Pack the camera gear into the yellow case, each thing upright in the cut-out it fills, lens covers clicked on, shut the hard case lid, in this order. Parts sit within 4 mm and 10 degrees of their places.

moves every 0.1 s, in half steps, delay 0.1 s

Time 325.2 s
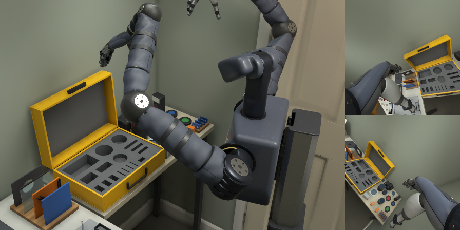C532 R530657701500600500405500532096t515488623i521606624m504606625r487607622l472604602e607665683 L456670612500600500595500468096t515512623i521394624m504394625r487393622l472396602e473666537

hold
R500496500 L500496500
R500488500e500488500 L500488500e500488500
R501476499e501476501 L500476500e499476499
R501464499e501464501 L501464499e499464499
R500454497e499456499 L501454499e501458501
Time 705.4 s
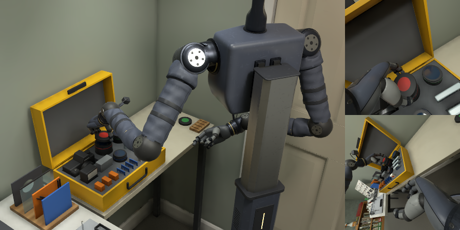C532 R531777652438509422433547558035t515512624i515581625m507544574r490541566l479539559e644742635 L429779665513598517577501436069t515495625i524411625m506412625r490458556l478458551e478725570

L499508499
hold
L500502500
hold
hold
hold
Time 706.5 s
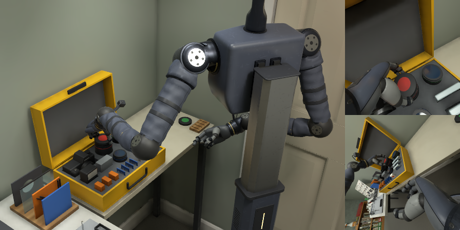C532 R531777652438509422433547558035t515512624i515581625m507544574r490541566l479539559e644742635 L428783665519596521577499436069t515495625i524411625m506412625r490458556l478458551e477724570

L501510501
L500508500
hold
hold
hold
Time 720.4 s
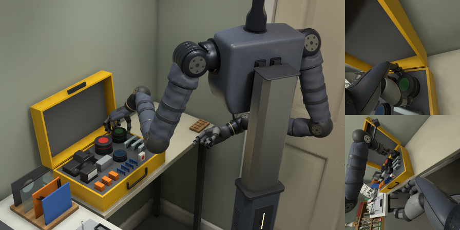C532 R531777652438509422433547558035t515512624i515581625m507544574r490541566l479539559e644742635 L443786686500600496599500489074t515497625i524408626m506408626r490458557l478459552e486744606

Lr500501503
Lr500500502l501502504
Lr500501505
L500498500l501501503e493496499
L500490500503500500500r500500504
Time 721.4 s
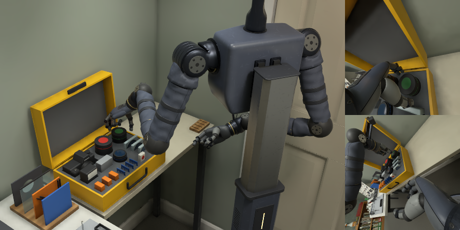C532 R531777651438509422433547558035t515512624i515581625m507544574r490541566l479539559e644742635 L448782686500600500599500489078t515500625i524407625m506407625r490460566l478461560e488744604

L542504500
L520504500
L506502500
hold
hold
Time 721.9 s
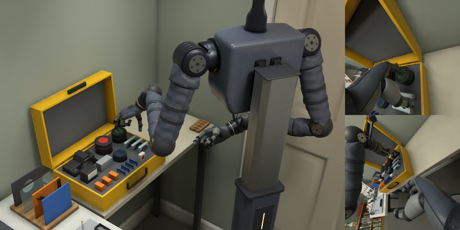C532 R531777652438509422433547558035t515512624i515581625m507544574r490541566l479539559e644742635 L455783686500600500599500489078t515500625i524407625m506407625r490460566l478461560e491745603

L500502500
L500506500
L500510500501500499500
L500512500
L500514500
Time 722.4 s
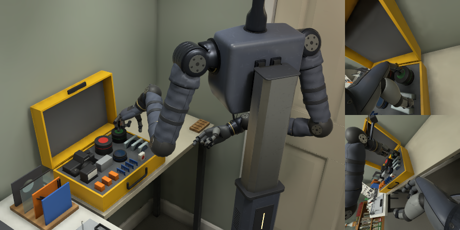C532 R531777651438509422433547558035t515512624i515581625m507544574r490541566l479539559e644742635 L455784686500600500599500489078t515500625i524407625m506408625r490460566l478461560e491745603

L500518500
L500522500m501499501
L500524500m501498501
L499502501499500499500
L500500500499500496500
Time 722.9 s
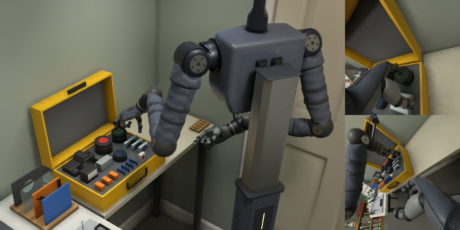C532 R532777651438509422433546558035t515512624i515581625m507544574r490541566l479539559e644742635 L455784686497600500599503490078t515500625i524407625m506407625r490460566l478461560e492745603

L496502501
hold
hold
Lm500499501
L501502501500500497500
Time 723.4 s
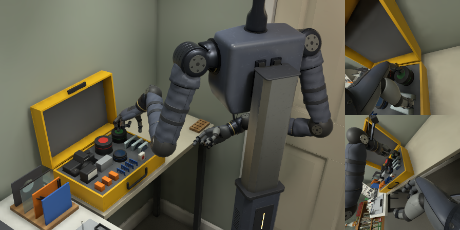C532 R531777651438509422433547558035t515512624i515581625m507544574r490541566l479539559e644742635 L455784686498600501599502490079t515500625i524407625m507406625r490460566l478461560e492745603

L504492507499502496500
L513484518500508497500
L527488547500520500500
L541498570499530499500
L546502581499534499500
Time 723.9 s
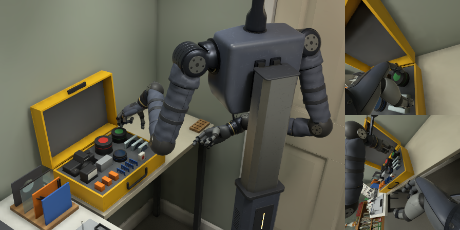C532 R531777651438509422433547558035t515512624i515581625m507544574r490541566l479539559e644742635 L459782693500600500598500480079t515500625i524407625m506406626r490460566l478461560e491745606

L546504581500536500500
L545506579500536500500
L543506578501536499500e488496548
L546506578501536499500
L545508577501536499500
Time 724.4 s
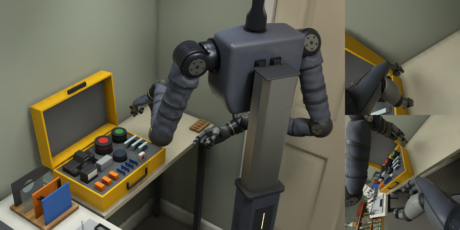C532 R531777651438509422433547558035t515512624i515581625m507544574r490541566l479539559e644742635 L472784716500600499584499446079t515500625i524407625m506406626r490460566l478461560e489745623

L546508578501536499500
L543508578500534500500
L543508578500534500500
L545510577501536499500
L545510577501536499500e493480558
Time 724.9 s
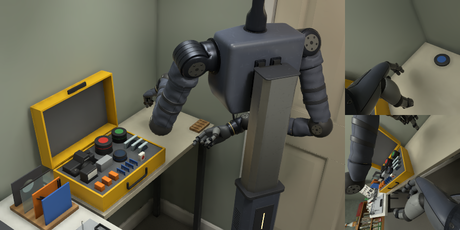C532 R531777652438509422433547558035t515512624i515581625m507544574r490541566l479539559e644742635 L484786737500600499562499421079t515500625i524407625m506406626r490460566l478461560e490743638

L545512577501534499500e480472565
L542514577501534499500e487470566
L541516575501536499500e504472566
L543518575501536499500e515470569
L543520572500534500500
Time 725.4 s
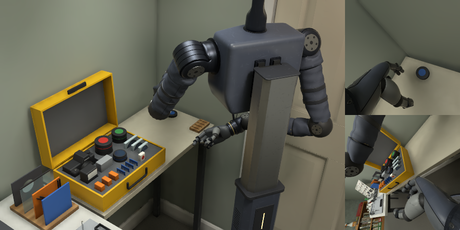C532 R531777652438509422433547558035t515512624i515581625m507544574r490541566l479539559e644742635 L496791758500600498533498406079t515500625i524407625m506406626r490460566l478461560e489735656

L536522562500528500500
L528524548501522499500
L517524531501514499500
L510518516501508499500
L503510506
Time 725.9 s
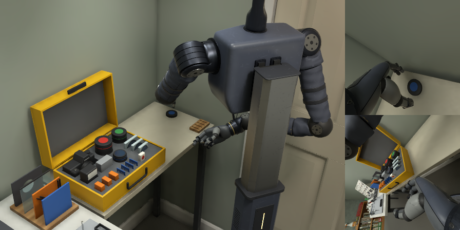C532 R531777652438509422433547558035t515512624i515581625m507544574r490541566l479539559e644742635 L503796769500600498515498401079t515500625i524407625m506406626r490460566l478461560e495728669

hold
hold
hold
R500506500 L499506499
R500520500e500518500 L500520497e499520499
R500536500e500536500 L501536499e499538499
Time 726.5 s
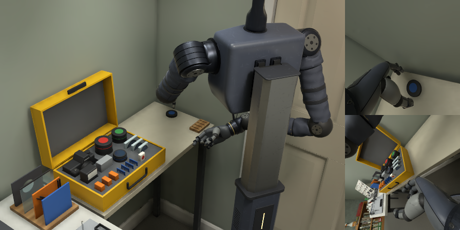C532 R531778652438509422433547558035t515512624i515581625m507544574r490541566l479539559e644743635 L503798770501600498515498401079t515500625i524407625m506406626r490460566l478461560e495729669

R500544500e500546500 L500546500e500546500
R500542500e500544500 L499542501e500544500
R500532500e501536499 L500532500e499538499
R500516500e501520499 L500514500e499520499
L500502500e500504500
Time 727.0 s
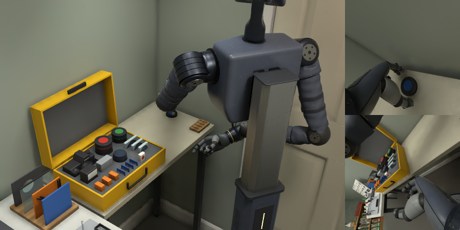C532 R531788652438509422433547558035t515512624i515581625m507544574r490541566l479539559e644753635 L503808770501600498515498401079t515500625i524407625m506406626r490460566l478461560e495739669

Le500498500
hold
R500500500
Lt500498500i500502500m500503500
L499506501501500501500t500495500i499502500m500502499
L497512500504500501500t500498500i500502500
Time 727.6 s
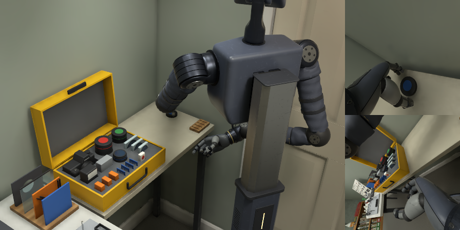C532 R531788652438509422433547558035t515512624i515581625m507544574r490541566l479539559e644753635 L503808770500600499515499401076t515499625i524408625m506407626r490460566l478461560e495739669

L499518499t500495500i500503500m500502499r500500499
L499522499t500501500i500501500m500501500r499500500
L501518501i500499500r500500501
L501512501r500500501
Li500499500
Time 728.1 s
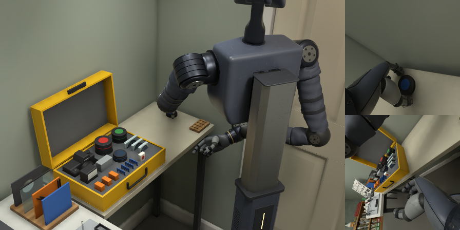C532 R531788652438509422433547558035t515512624i515581625m507544574r490541566l479539559e644753635 L503813770500600500515500401073t515497625i524409625m506409625r490460566l478461560e497739670

hold
L499500499
hold
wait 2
Lt500493500i500507500m500508500
Lt500489500i500512500m500512500
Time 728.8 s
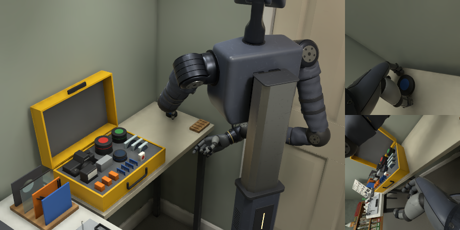C532 R531788652438509422433547558035t515512624i515581625m507544574r490541566l479539559e644753635 L502813770500600500515500401073t515497625i524409625m506409625r490460567l478461560e497739670

Lt500489500i500512500m500512500
Lt500490500i500512500m500512500
Lt500498500i500501500m500501500r500500499
Lt500488499i499503500m500503499r500500497l501500498
Lt501478497i499506499m500506498
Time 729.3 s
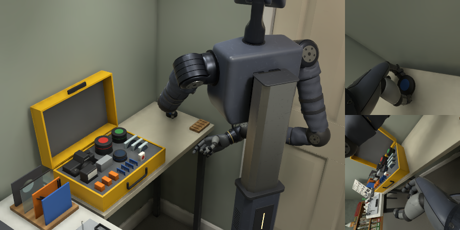C532 R531788652438509422433547558035t515512624i515581625m507544574r490541566l479539559e644753635 L502813770500600500515500401055t515491625i524420626m506421626r490460566l478461560e497739670

Lt501476497i499510499m500509498r500500497l501500497
Lt502475496i499514498m500513497r500500497
Lr500500497l501500497
Lr500500497
Lr500500497l500500498
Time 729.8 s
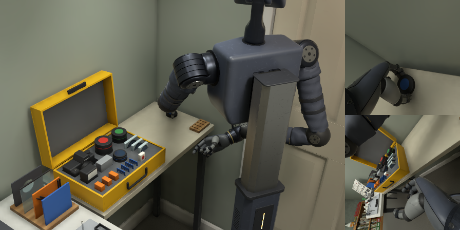C532 R531788652438509422433547558035t515512624i515581625m507544574r490541566l479539559e644753635 L502813770500600500515500401053t515488625i524420626m506421625r490460561l479461555e497739670

L501490499500498500500l500500498
L500472497500496500500r500499497l500499498
L493450484500492500500
L482432462500482500500
L472428438500472500500r500499499l500499499
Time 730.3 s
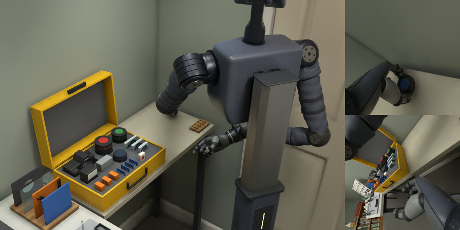C532 R531788652438509422433547558035t515512624i515581625m507544574r490541566l479539559e644753635 L502805767500600500520500402052t515488625i524420626m506421625r490459558l479460552e492743663

L465434422500466500500
L462448414499464499500
L461458409497464500500r499499499l500499499e474524428
L458464406497464500500
L458470404499464501500
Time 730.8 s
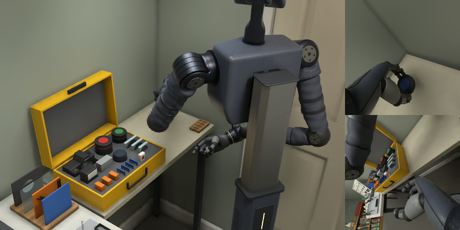C532 R531788652438509422433547558035t515512624i515581625m507544574r490541566l479539559e644753635 L492790746500600501549500413052t515488625i524420626m506421625r490458556l478458551e485750643

L458474401499464501500
L458478401497466500500
L460482402499466499500
L457484402499466499500
L457486399497466500500e489500426
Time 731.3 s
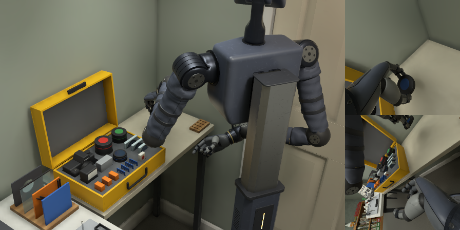C532 R531788652438509422433547558035t515512624i515581625m507544574r490541566l479539559e644753635 L481784719500600501574500433052t515488625i525420626m506421625r490458556l478458551e483754623

L457488399499468501500e488496425
L457490402499468501500e493494425
L455492401497466500500e498490424
L455496401499466499500e499486422
L454498402499468499500
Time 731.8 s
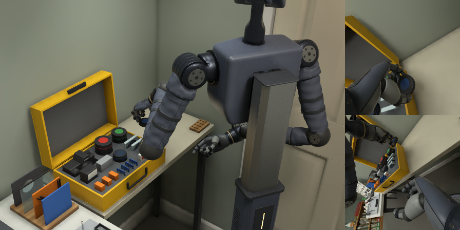C532 R531788652438509422433547558035t515512624i515581625m507544574r490541566l479539559e644753635 L470781695500600500590500456052t515488625i525420626m506421625r490458556l478458551e481752606

L452500401499468501500
L451502402499468501500
L451504405499468501500t503476496i498513498r500499499
L448508408497468500500
L451512413497470500500e513474439
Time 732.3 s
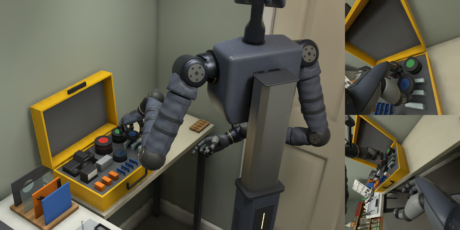C532 R531788652438509422433547558035t515512624i515581625m507544574r490541566l479539559e644753635 L456781667500600500599500487052t516488625i524420625m506421625r490458556l478458551e484746581

L459516428500476500500e510476451
L469516449500482500500
L483516469499490501500
L493512484499494501500
L497508494
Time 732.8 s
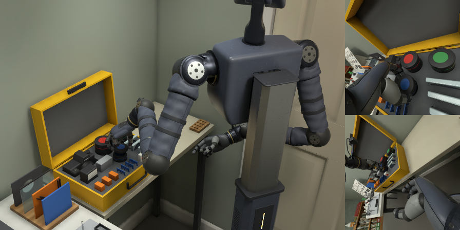C532 R531788651438509422433547558035t515512624i515581625m507544574r490541566l479539559e644753635 L448785652501600500600499504052t517488625i524420625m506421625r490457556l478458551e486742573

L499504499
hold
Lt500475496
L500500500
hold
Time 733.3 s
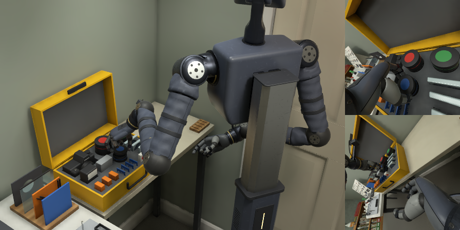C532 R531788652438509422433547558035t515512624i515581625m507544574r490541566l479539559e644753635 L447786652500600500600500505052t516488625i524420625m506421625r490457556l478458551e487742573

hold
L497502497500500497500
L497504494499500496500
L499506496499500496500
L499506499
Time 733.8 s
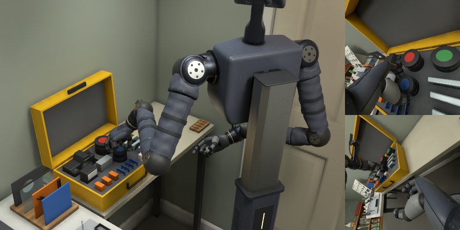C532 R531788652438509422433547558035t515512624i515581625m507544574r490541566l479539559e644753635 L447786651502600499600498505052t516488625i524420625m506421625r490457556l478458551e487742573

L500508500
L500510500
L500508500
L500504500
hold
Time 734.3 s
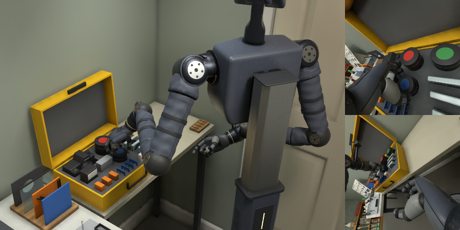C532 R531788652438509422433547558035t515512624i515581625m507544574r490541566l479539559e644753635 L447788651503600499600497505052t516488625i524420625m506421625r490457556l478458551e487742573

hold
Lt501481497i498510499m500509498
Lt500494500i499503500m500503500
Lt500501500i500499500m500499500
Lt500502500i500498500m500498500
Lt500503500i500497500m500497500
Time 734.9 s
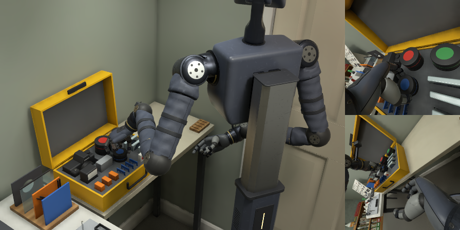C532 R531788652438509422433547558035t515512624i515581625m507544574r490541566l479539559e644753635 L447788651503600499600497505055t516490625i524419626m506420626r490457556l478458551e487742573

Lt500504500i500496500m500496500
Lt500506500i500493500m500492500r500501504l500502504
Lt499504500i500495500l500501503
Lt499502500m500496500r500502507l501502506
Lr500501503l501500503
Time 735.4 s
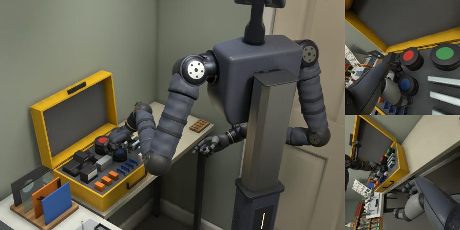C532 R531788652438509422433547558035t515512624i515581625m507544574r490541566l479539559e644753635 L447788651503600499600497505069t515496625i524411626m506411626r490458559l478459554e487742573

Lt500499500r500500502l500500503
Lr500500502l500500502
L500496500
L503486503501500504500r500500502
L507476504r500500502l500500501
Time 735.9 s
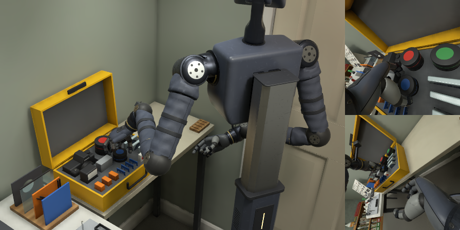C532 R531788652438509422433547558035t515512624i515581625m507544574r490541566l479539559e644753635 L447787651502600500600498505069t515495625i524411626m506411626r490459564l478460558e487742573

L523478506501500499500
L535486507501500490500
L544496507501500484500l501501501e507506507
L541498507500500483500e506506509
L527500504500500489500e506504506
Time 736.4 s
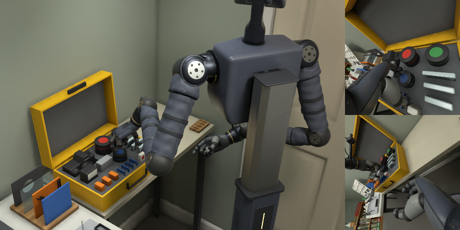C532 R531788652438509422433547558035t515512624i515581625m507544574r490541566l479539559e644753635 L455784653509600501599491505069t515495625i524411626m506411626r490459566l479461560e489743574

hold
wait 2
L500502500
L500506500
L500510500
L500512500
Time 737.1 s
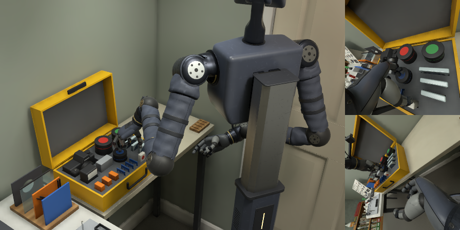C532 R531788652438509422433547558035t515512624i515581625m507544574r490541566l479539559e644753635 L457785653512599501599488505069t515495625i524411626m506411625r490459566l479461560e490744574

L501514501
L501518501
L500522500
L499502501499500499500
L500500500499500496500m501498501
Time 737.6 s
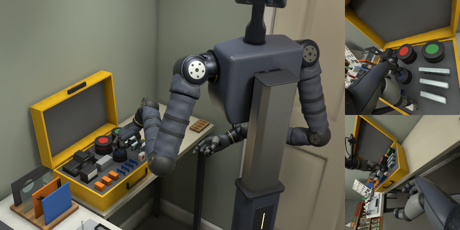C532 R532788651438509422433546558035t515512624i515581625m507544574r490541566l479539559e644753635 L457786653509600501599490506068t515495625i524412625m506413625r490459566l479461560e490744574

Li500499500
L501502499
hold
hold
L501488499500500497500m500499500
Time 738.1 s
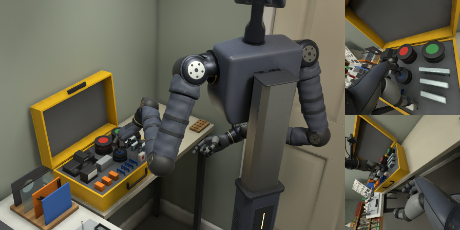C532 R531788652438509422433547558035t515512624i515581625m507544574r490541566l479539559e644753635 L457785653511599501599489506069t515495625i524411625m507411625r490459566l479461560e490744574

L500470497
L494446494
L490432490m500501500
L490434490e473490504
L493448493
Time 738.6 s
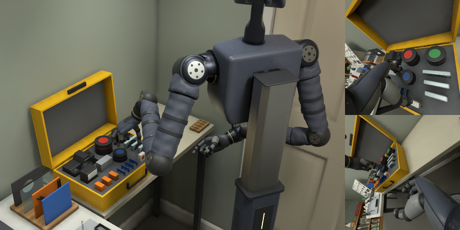C532 R531788652438509422433547558035t515512624i515581625m507544574r490541566l479539559e644753635 L456773651512599501599488506070t515495625i524411625m507411625r490459566l479461560e486743575

L494464497
L496476499
L499488499
hold
hold
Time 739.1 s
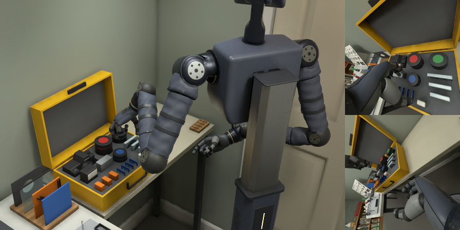C532 R531788652438509422433547558035t515512624i515581625m507544574r490541566l479539559e644753635 L455766651512599501599488506069t515495625i524411625m507411625r490459566l479461560e484742576

L500500500
hold
Rt500497501i501504501m499499505
Rt500490501i504512501m499501521
Rt500482500i505516501m498522542
Rt500480498i506519498m500555544
Rt500486498i506512498m501553528
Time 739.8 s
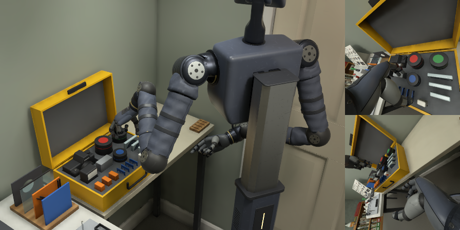C532 R531788652438509422433547558053t515502625i518594627m505546598r490541566l479539559e644753635 L455766651512599501599488506069t515495625i524411625m507411625r490459566l479461560e484742576

Ri504506498m502539507
Rm501517499
Rm500508499
hold
B500500506
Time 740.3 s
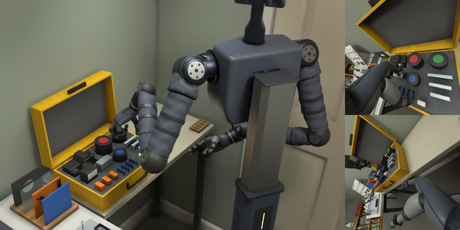C532 R531788652438509422433547558096t515488623i523603625m506606625r490541566l479539559e644753635 L455766651512599501599488506069t515495625i524411625m507411625r490459566l479461560e484742576

B500500515
B500500527
L499500499 B500500538
B500500548
L500500497 B500500557
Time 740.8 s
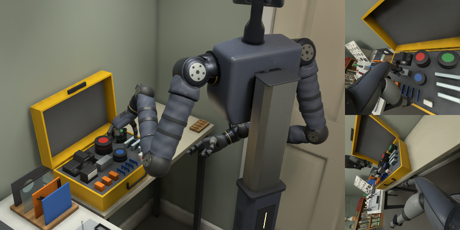C532 R529788649444509418429547553096t515488623i523602625m506606625r490541566l479539559e643753640 L453766642512599502598488513069t515495625i524411625m507411625r490459566l479461560e487742570

B500500564
B500500570
R499500499 B500500575
B500500578
B500500580
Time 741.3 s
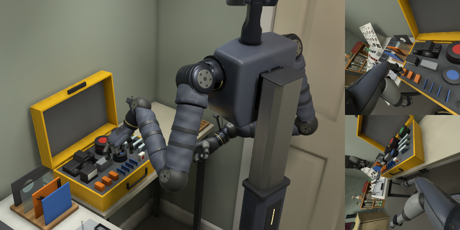C532 R523788636469509405417547532096t515488623i523602625m506606625r490541566l479539559e634753660 L452766609511599505591488539069t515495625i524411625m507411625r490459566l479461560e507742546

L501500499 B500500580
B500500579
B500500575
B500500570
B500500564
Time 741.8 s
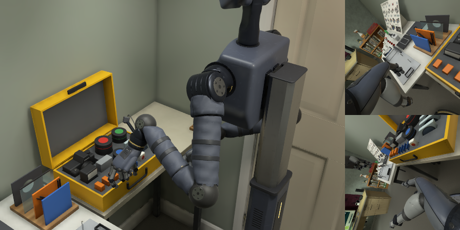C532 R521788621497509400412547507096t515488623i523602625m506606625r490541566l479539559e620753675 L460766574509599508576488563069t515495625i524411625m507411625r490459566l479461560e531742531

R501500501 L499500501 B500500557
B499500549
B499500539
B500500528
B500500517
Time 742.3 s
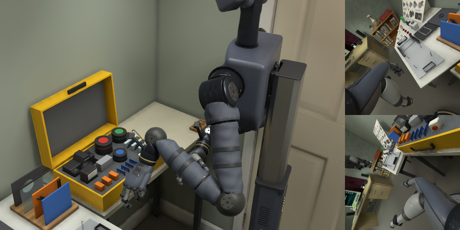C532 R522788612514509401412547491096t515488623i523602625m506606625r490541566l479539559e612753682 L470766555508599509564488576069t515495625i524411625m507411625r490459566l479461560e545742525

L497500503
hold
hold
hold
B500500500
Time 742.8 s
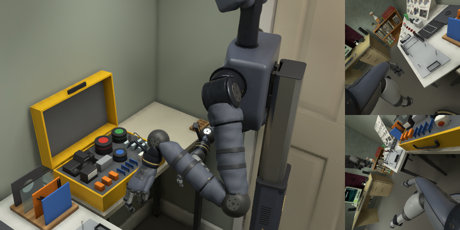C532 R522788610517509402412547489096t515488623i523602625m506606625r490541566l479539559e610753683 L472766552507599509562488578069t515495625i524411625m507411625r490459566l479461560e548742525

hold
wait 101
R486490508504498504500
R469480517511494509500
R448466527517488514500
R433458532521484518500
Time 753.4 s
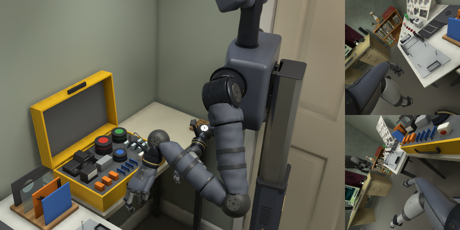C532 R516785613521517404410542488096t515488623i523602625m506606625r490541566l479539559e604755686 L472766552507599509562488578069t515495625i524411625m507411625r490459566l479461560e548742525

R428452535524484521500
R428452535525484523500
R431454535524484521500
R432454534525484520500
R432456534525484520500
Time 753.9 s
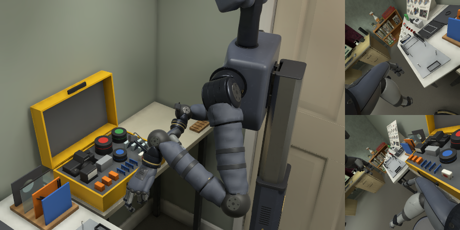C532 R498773623529543415406527482096t515488623i523602625m506606625r490541566l479539559e582758695 L472766552507599509562488578069t515495625i524411625m507411625r490459566l479461560e548742525

R432454534524484521500
R433454532524484521500e411490524
R433456532525482523500e411484521
R435456531525482523500e409474531
R435456531524484521500e408460549
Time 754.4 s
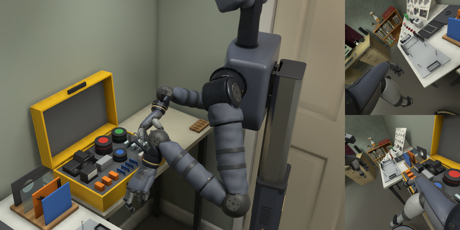C532 R481763632530565430405515472096t515488623i523602625m506606625r490541566l479539559e562756700 L472766552507599509562488578069t515495625i524411625m507411625r490459566l479461560e548742525

R435456534525484520500e413454546
R435456534524484521500e421456531
R438456531524484521500
R438458531524484521500
R438458531525484523500
